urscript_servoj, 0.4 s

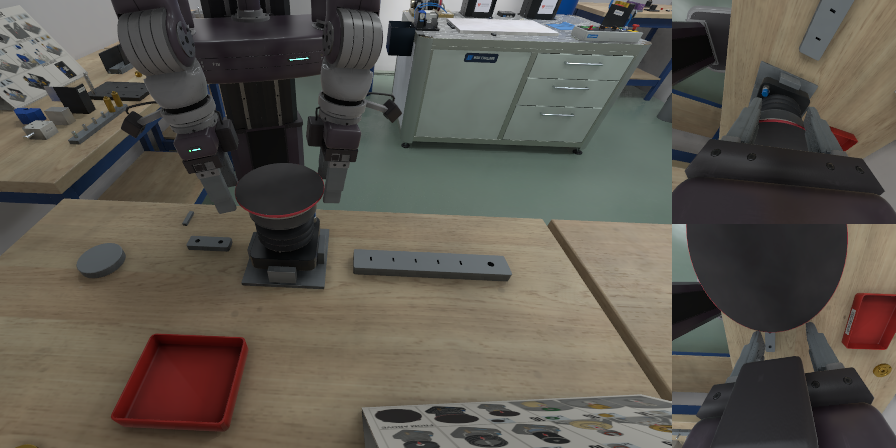R joints -7 24 35 103 26 17 -101, 400 -115 181, 3 14 -99, 99 -12 1, 60. L joints -16 32 29 96 20 23 -100, 423 56 179, -2 -14 -99, 99 -13 0, 61. Torso joints 880. Base. Camera 851 -71 499, -69 23 -68, 30 95 2
servoj([-0.1290, 0.4178, 0.6182, 1.7920, 0.4609, 0.2990, -1.7617]) # right
rq_move(91) # right
servoj([-0.2756, 0.5574, 0.4989, 1.6776, 0.3465, 0.4066, -1.7419]) # left
rq_move(91) # left
set_torso([0.880])
set_base([0.000, 0.000, 0.0000])

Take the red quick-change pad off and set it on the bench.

servoj([-0.1328, 0.4251, 0.6123, 1.7897, 0.4548, 0.3027, -1.7479]) # right
servoj([-0.2827, 0.5593, 0.4988, 1.6764, 0.3480, 0.4047, -1.7355]) # left
set_base([0.000, 0.000, 0.0002])
